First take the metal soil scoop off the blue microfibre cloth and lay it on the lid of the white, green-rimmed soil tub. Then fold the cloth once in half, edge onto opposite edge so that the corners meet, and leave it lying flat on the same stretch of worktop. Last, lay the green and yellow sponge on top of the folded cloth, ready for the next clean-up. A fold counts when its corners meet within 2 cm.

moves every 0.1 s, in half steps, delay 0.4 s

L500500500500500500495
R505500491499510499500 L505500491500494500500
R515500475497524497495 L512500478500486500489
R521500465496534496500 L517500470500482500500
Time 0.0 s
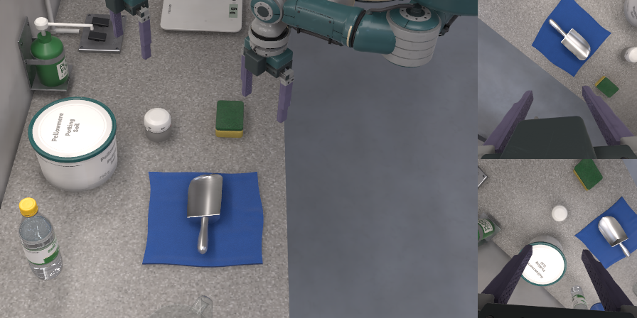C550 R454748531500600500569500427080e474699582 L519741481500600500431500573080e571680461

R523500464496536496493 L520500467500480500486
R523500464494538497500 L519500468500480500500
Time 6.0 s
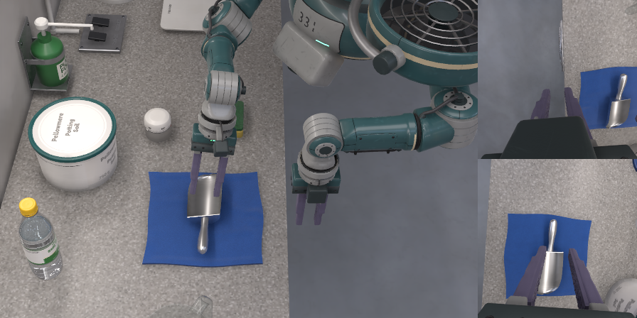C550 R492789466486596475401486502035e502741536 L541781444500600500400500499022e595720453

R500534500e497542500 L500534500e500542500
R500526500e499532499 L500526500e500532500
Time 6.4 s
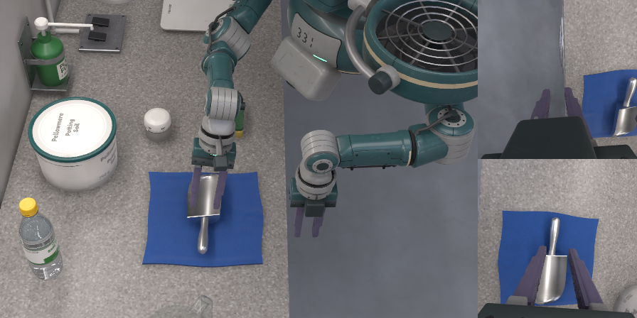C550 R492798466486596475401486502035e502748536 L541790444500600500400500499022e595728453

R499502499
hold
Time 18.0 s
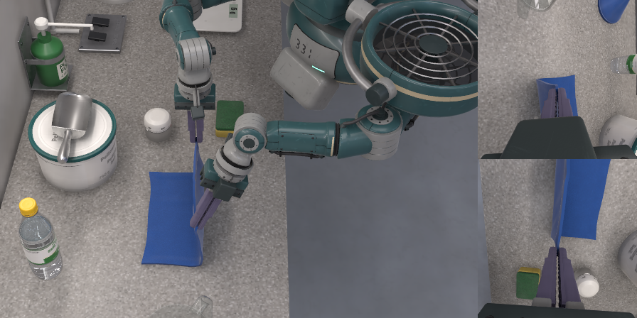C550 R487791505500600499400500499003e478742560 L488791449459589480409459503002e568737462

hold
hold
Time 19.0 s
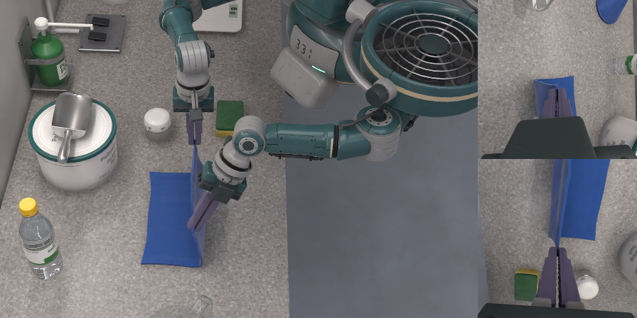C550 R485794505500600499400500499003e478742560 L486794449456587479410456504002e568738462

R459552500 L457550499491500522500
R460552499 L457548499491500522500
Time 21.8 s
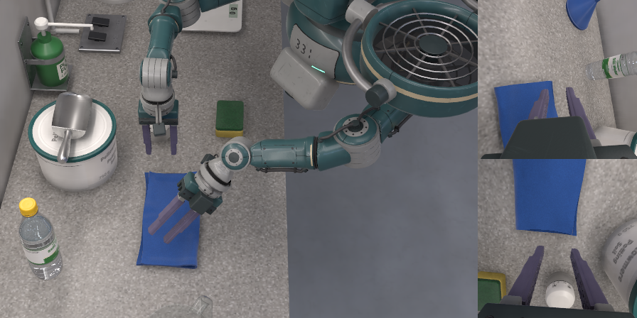C550 R469807512499600502400499500047e477748564 L471802452437571470424436509027e562749468

R582500579514504497500 L603488530515496475500
R581498578514502497509 L603488530515496475500
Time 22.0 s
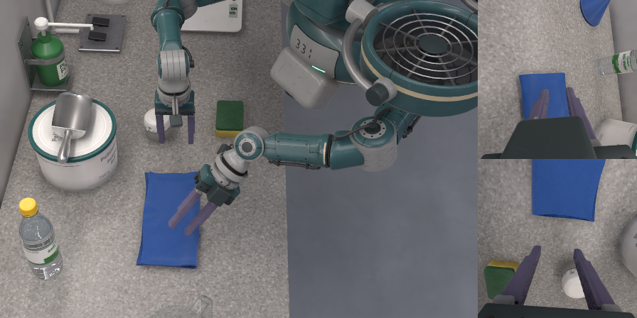C550 R477806520499600506400499500057e475748570 L482801455443577472419442505027e568745462

R578498575513502498500e498494514 L603488530515496475500
R569498567513502498500e496486507 L603488530513496474500
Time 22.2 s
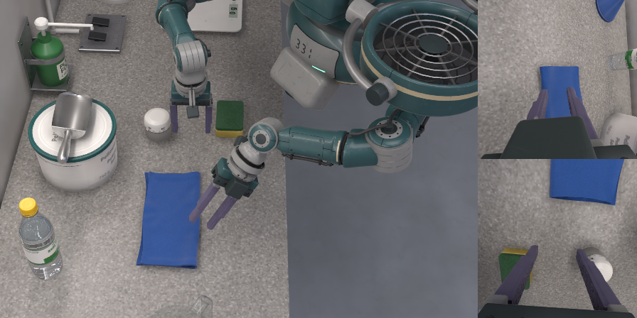C550 R485806528499600510400499501066e474749575 L492800458450583475414449501030e574741459

R543500542e499492501 L599488529513496474500
R518500516e499498501 L587490527513496477500
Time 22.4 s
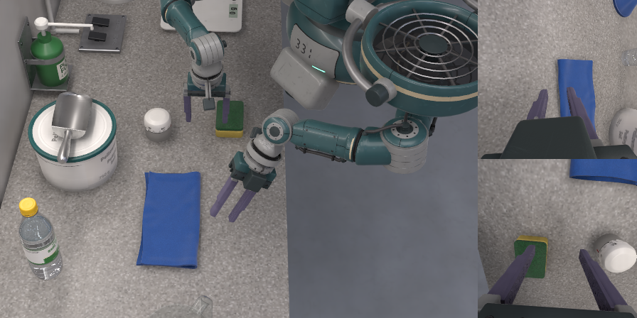C550 R493806536499599514400499502076e473749579 L503798461457588478410456498030e579739456

L556494516
L523498508504500493500
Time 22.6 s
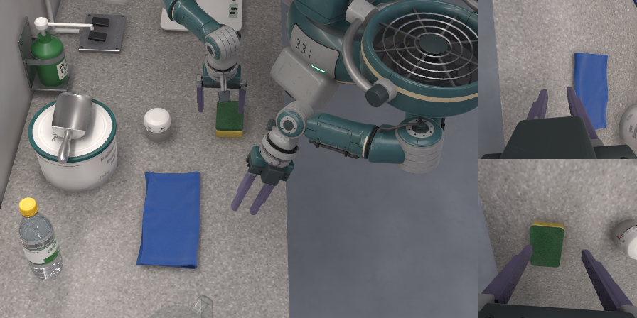C550 R501805544499598518400499502080e473749581 L514797464465592482407463495030e585736455

hold
hold
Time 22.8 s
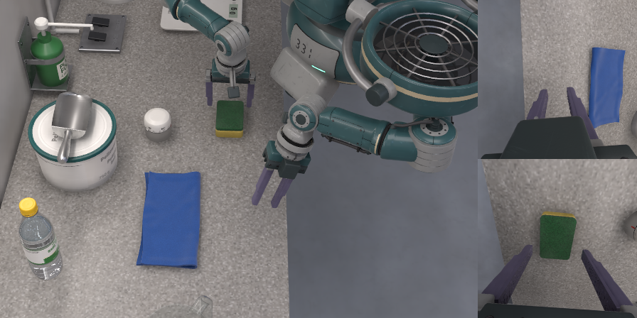C550 R505805547500598520400499503080e473748581 L524795467473595485404472492030e590734454

R499520499
R498540496
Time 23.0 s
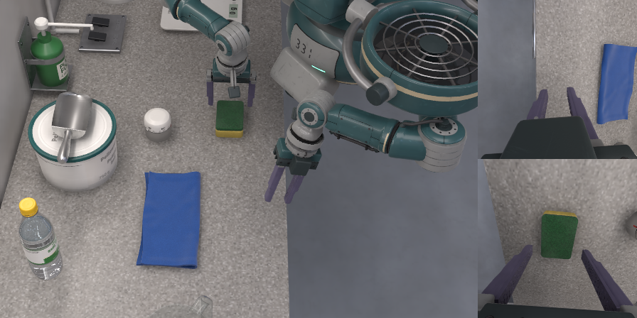C550 R505805547500598520400500503080e473748581 L529795468476596487404475491030e593734453

R500548497
R500548500
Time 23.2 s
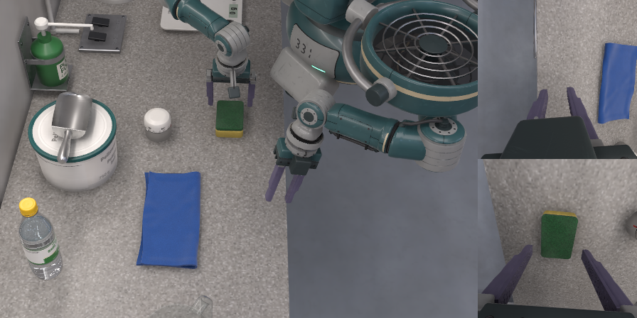C550 R505805547500598520400500503080e473748581 L529795468477597488403476491030e593733453

R500544500
R499540499
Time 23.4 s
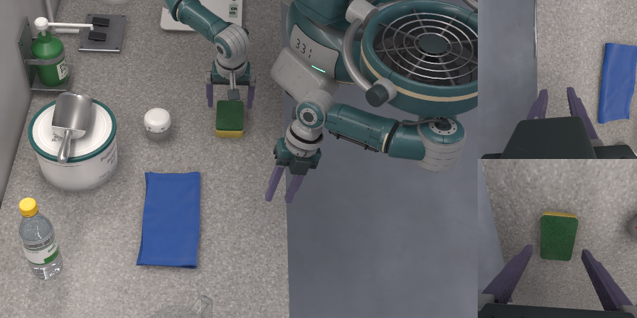C550 R505808547500598521400500503080e473748581 L529795468477597488403476491030e593733453

R499524499
hold
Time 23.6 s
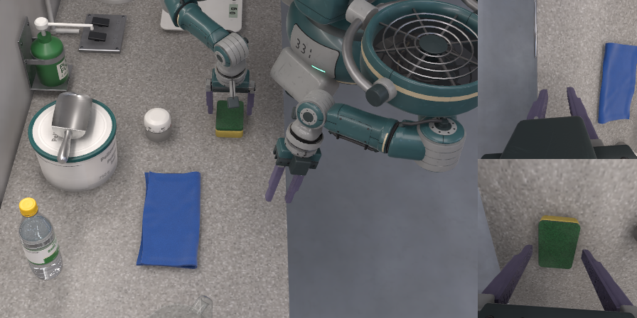C550 R505813547500598521400500503080e474751580 L529795468478597488403476491030e593733453

R500500500
R500500500500500500466
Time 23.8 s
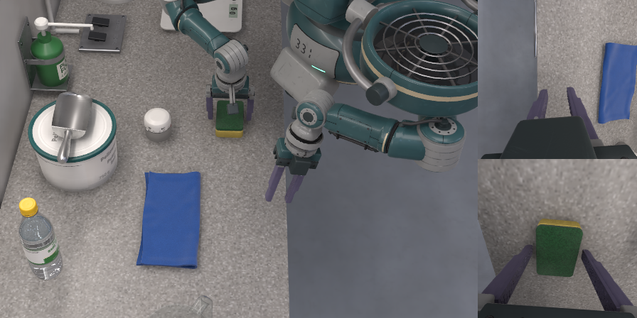C550 R505818547500598521400500503080e474754581 L529795468478597488403476491030e593733453

hold
hold
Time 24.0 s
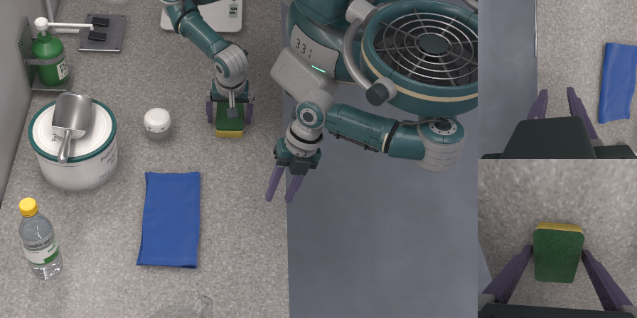C550 R505820547500598521400500503080e475755581 L529795468478597488403476491030e593733453

hold
hold
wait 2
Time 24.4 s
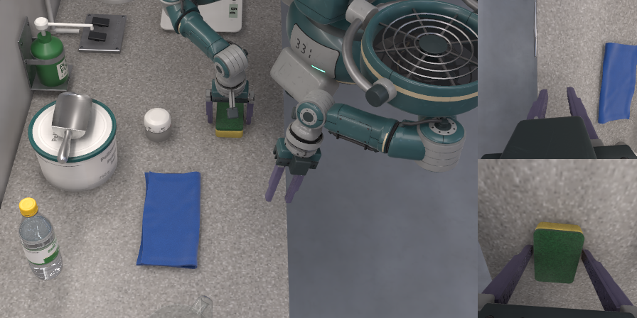C550 R505820547500598521400500503080e475755581 L529795468478597488403476491030e593733453

hold
R500496500
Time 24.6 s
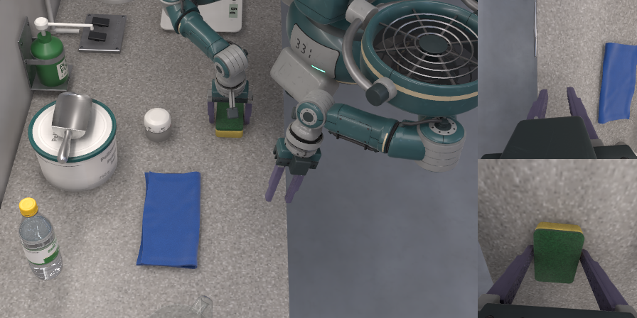C550 R505820547500598521400500503068e475755581 L529795468478597488403476491030e593733453

R500472500
R500448500
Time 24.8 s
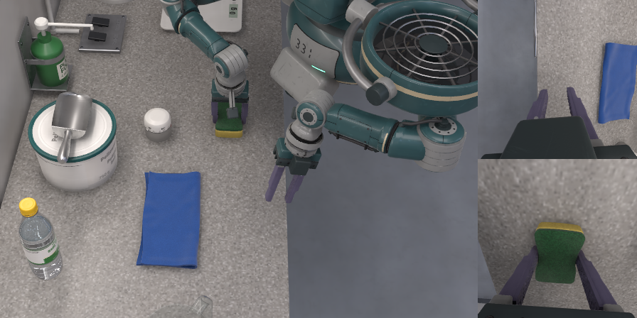C550 R505820547500598521400500503051e475755581 L529795468478597488403476491030e593733453

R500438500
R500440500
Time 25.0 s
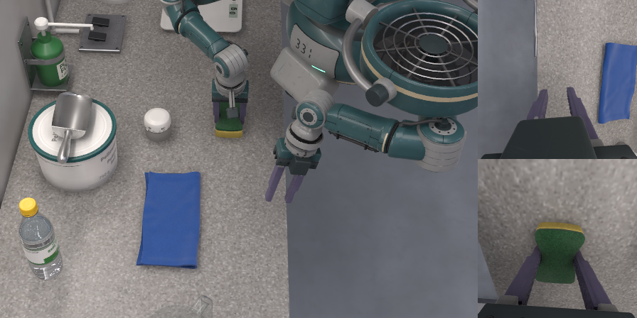C550 R505820547500598521400500503048e475755581 L529795468478597488403476491030e593733453

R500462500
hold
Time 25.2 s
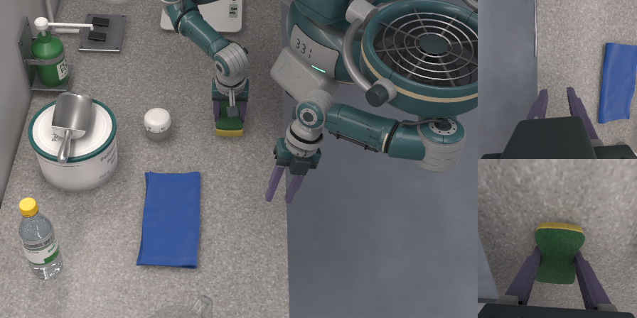C550 R505818547500598521400500503048e474754581 L529795468478597488403476491030e593733453

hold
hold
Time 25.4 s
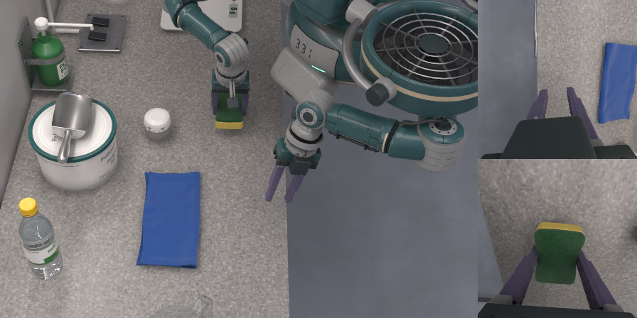C550 R505811547500598520400500503058e474751581 L529795468478597488403476491030e593733453

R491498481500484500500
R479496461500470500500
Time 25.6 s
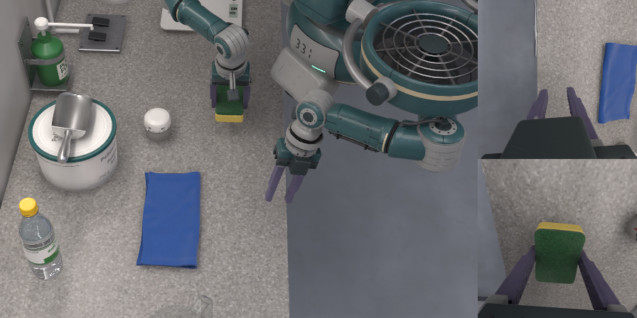C550 R505806547500598520400500503062e473749581 L529795468478597488403476491030e593733453

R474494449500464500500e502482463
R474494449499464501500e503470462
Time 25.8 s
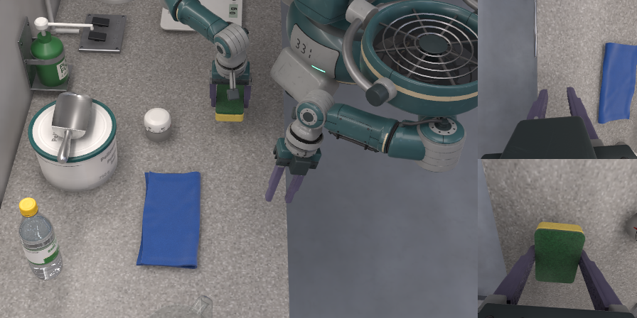C550 R505806547500598520400500503064e473749580 L529795468478597488403476491030e593733453

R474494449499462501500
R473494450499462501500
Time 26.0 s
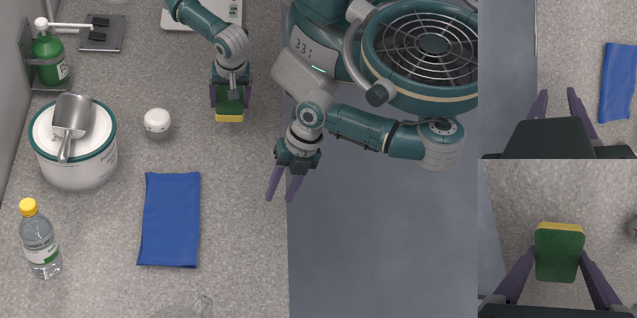C550 R504806546500598521400500499064e473749579 L529795469478597488403476491030e593733453

R474496449499462499500
R474496449499462499500
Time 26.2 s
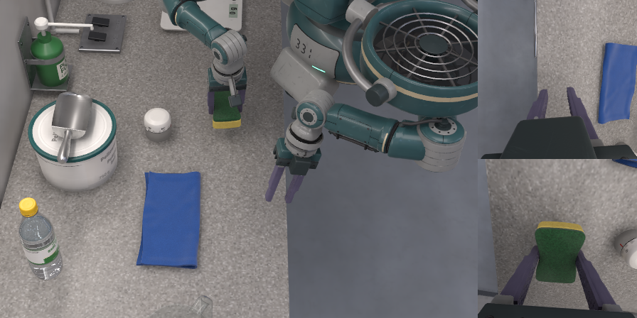C550 R501805540497598521401500486050e474747575 L529795468478597488403476491030e593733453

R473496447499462501500
R474498449499462501500
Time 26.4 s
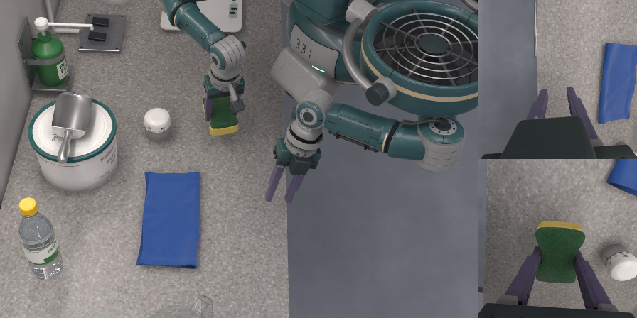C550 R499805535494598520404500472048e474744571 L529795469478597488403476491030e593733453

R474500449500462500500
R474502449499462501500
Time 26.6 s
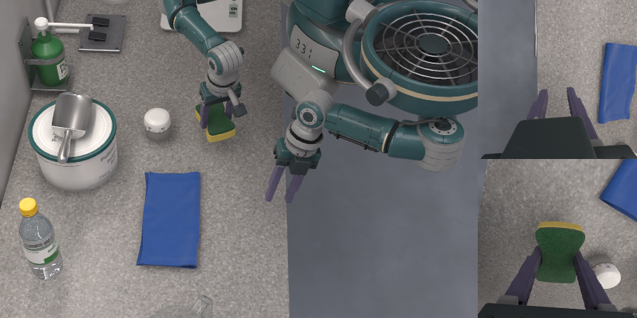C550 R496804529492598519409500459047e475744567 L529795469478597488403476491030e593733453

R474502449499462501500
R474504449497462500500
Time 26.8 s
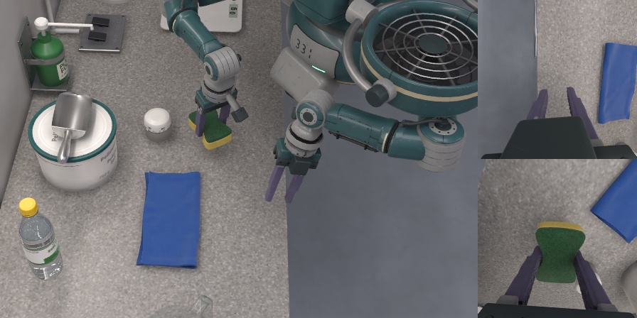C550 R493804524489598518415500447047e476743564 L529795468478597488403476491030e593733453

R474506449499464499500
R474506446500462500500
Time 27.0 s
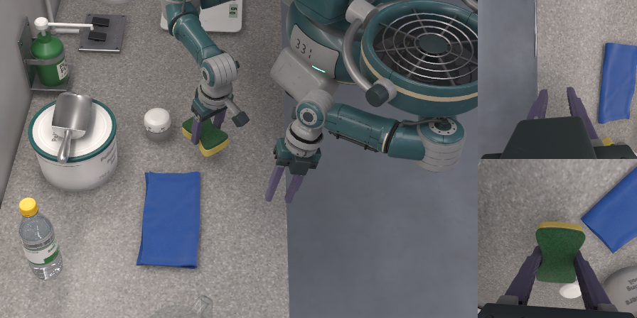C550 R490804519487598516423501436047e478743560 L529795468478597488403476491030e593733453

R474508446499462501500
R475510447499462501500
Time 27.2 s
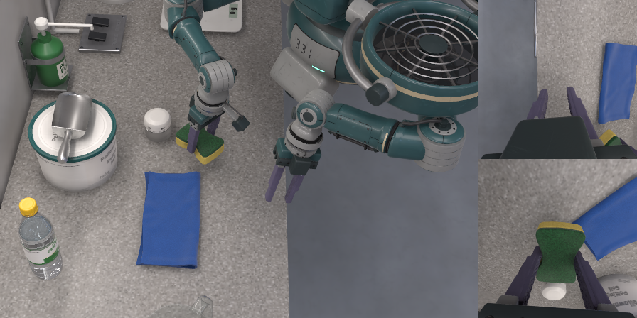C550 R487804513485598514433500426047e479743557 L529795468478597488403476491030e593733453

R475510447499462501500
R475510447499462501500
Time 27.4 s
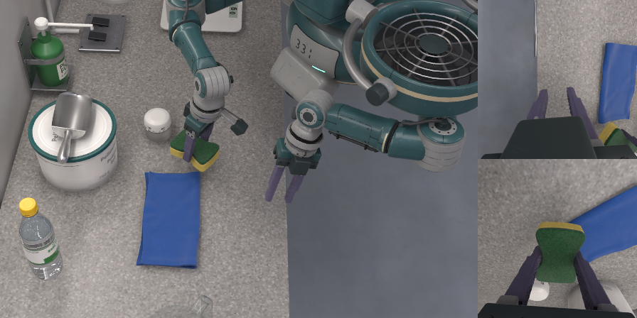C550 R484805506483598511446501416047e482743552 L529795469478597488403476491030e593733453

R475512447499462499500
R477514448499462499500
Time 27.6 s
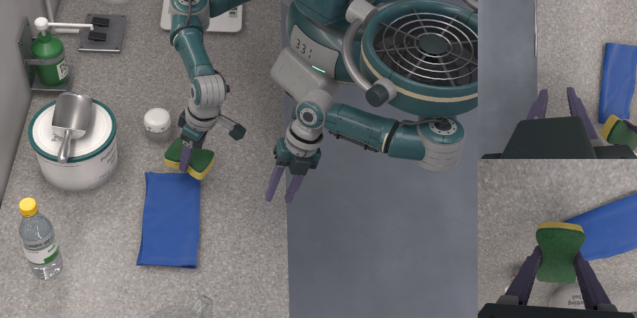C550 R482806502482598510455501411047e483743551 L529795468478597488403476491030e593733453

R478524453499466501500
R482534461499472501500
